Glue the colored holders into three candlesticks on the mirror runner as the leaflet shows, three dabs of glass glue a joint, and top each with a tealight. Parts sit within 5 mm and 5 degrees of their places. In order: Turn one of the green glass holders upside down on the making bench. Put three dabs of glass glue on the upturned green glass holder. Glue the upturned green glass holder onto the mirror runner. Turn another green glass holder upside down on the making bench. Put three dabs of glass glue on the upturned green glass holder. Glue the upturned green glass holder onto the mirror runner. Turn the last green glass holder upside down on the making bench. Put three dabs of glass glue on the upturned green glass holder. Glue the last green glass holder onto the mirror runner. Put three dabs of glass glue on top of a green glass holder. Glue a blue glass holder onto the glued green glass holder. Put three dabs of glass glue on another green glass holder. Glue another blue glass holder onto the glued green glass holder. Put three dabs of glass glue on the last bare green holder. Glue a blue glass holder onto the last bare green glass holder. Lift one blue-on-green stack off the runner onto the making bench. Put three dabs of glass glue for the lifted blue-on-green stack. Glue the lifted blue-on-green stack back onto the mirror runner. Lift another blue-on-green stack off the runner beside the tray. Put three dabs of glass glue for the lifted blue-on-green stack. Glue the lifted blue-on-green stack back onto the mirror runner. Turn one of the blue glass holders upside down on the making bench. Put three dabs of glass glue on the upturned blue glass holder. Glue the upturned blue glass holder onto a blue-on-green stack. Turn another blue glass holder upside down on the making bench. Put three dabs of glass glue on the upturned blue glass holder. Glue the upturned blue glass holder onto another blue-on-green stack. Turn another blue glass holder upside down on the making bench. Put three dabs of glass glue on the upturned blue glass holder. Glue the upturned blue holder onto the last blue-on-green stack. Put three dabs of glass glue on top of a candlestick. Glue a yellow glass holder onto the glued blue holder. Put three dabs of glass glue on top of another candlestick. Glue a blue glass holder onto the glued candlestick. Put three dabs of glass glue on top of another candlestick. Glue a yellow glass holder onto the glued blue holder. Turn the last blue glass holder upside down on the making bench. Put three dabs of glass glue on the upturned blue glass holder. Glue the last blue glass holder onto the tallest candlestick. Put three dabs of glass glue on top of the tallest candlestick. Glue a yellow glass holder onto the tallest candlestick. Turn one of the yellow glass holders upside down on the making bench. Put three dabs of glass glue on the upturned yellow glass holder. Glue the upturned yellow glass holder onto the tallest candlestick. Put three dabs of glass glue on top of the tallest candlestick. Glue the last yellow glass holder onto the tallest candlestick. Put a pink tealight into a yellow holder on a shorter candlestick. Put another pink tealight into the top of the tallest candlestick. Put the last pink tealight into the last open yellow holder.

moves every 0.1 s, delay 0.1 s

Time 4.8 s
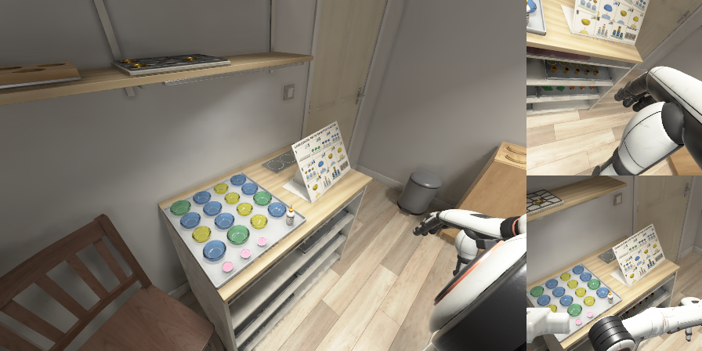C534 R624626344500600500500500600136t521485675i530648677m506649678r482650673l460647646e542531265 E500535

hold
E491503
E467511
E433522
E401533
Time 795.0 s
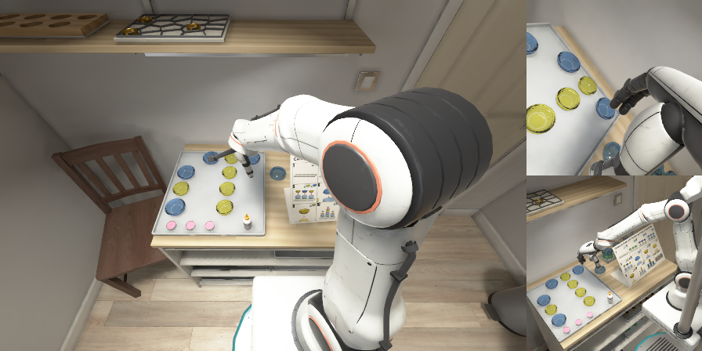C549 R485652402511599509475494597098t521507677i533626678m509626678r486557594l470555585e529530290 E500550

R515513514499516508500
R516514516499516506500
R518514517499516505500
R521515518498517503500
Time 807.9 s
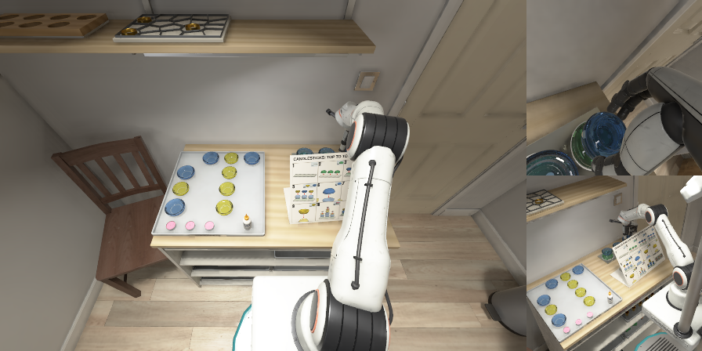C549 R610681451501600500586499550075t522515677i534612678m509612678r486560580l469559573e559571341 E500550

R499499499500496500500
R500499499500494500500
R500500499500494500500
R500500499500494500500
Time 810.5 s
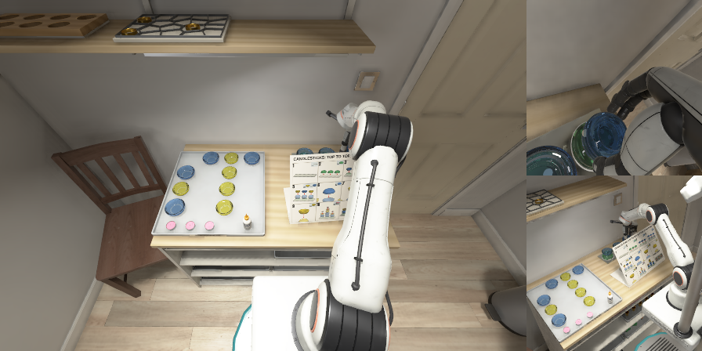C549 R610681452501600501583499555075t519516677i534612678m509613678r486561580l469559572e560569340 E500550

R501502497499505500500
R501502498
Rt503514499
hold
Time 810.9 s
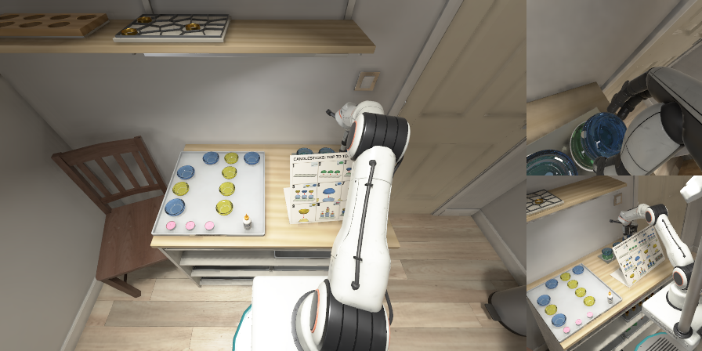C549 R610681451501600500586499551075t519515677i534611678m509612678r486561580l469559572e560570341 E500550

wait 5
Rt503514500
hold
hold
hold
hold
R500499499500500500500t504514499
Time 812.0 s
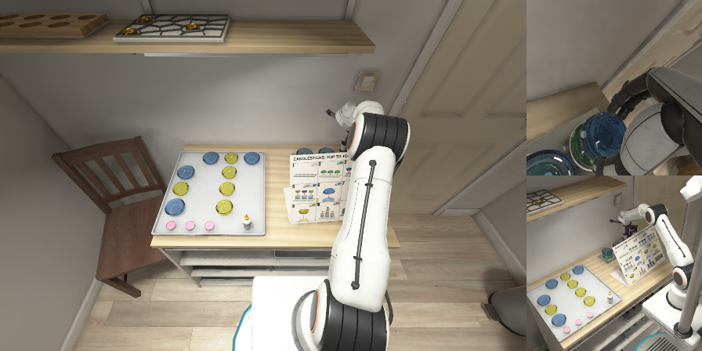C549 R610681451501600500586499551075t520515677i534611678m509612678r486561580l469559572e560570341 E500550

hold
R500499499
hold
R500498499500500500500
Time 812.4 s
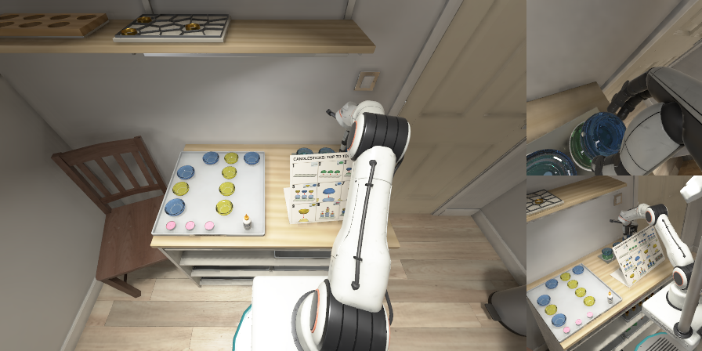C549 R610681451501600500586499552075t522515677i534612678m509612678r486561580l469559572e560570341 E500550

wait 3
R500499499t500510499i499496500m500496499
Rt500503500i500499500m500499500
Rt500499500i500501500m500501500
Rt500499500i500501500m500501500
Rt500498500i500502500m500502500
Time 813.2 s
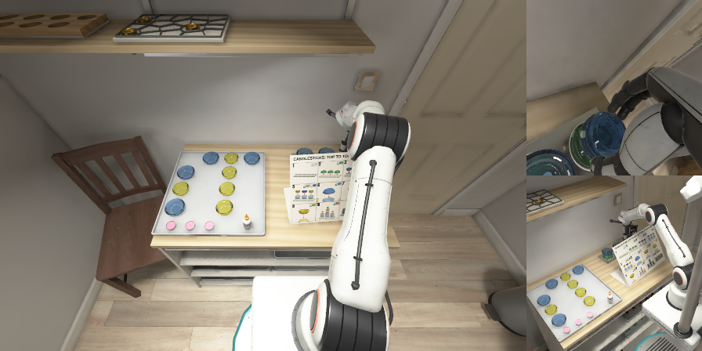C549 R611681451501600500586499552078t523513677i534613678m509613678r486561580l469559572e560570341 E500550

Rt500498500i500503500m500503500
Rt500494500i500508500m500508500r500499502l500499502
Rt499493500i500511500m500511500r500499505l501497504
Rt499496500r500498505l501497508
Rt499499500r500498509l500499505
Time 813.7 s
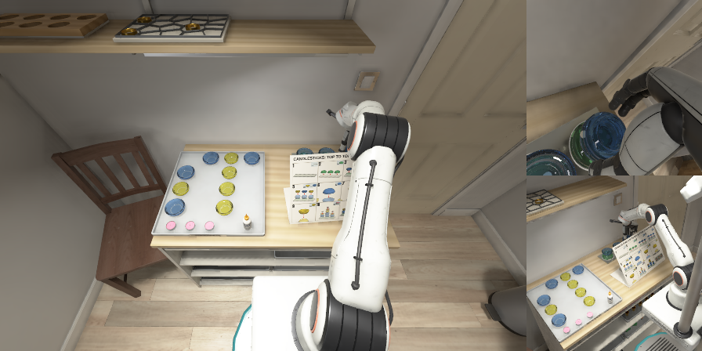C549 R611681451501600500586499552095t523507677i534623678m509623678r486559583l469557576e560570341 E500550

Rl500499503
R499499499r500499506l500500502
Rl501500502
Rt499500500r500500503l501500502
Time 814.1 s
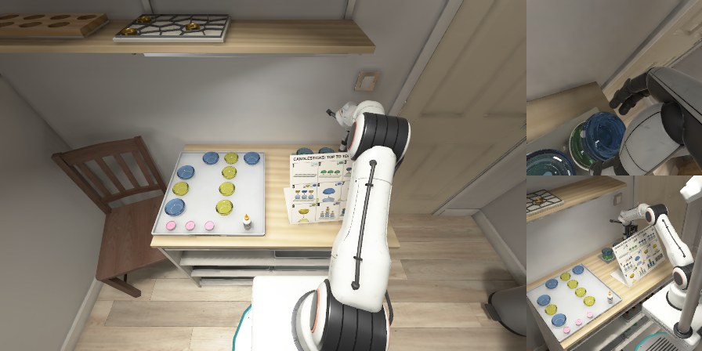C549 R610681451501600500586499552097t522507677i534625678m509625678r486557592l469556581e560570341 E500550

Rl501500502
Rl500500502
Rl500500502
hold
R500499499500501500500
R501497499501502500500
R500491499
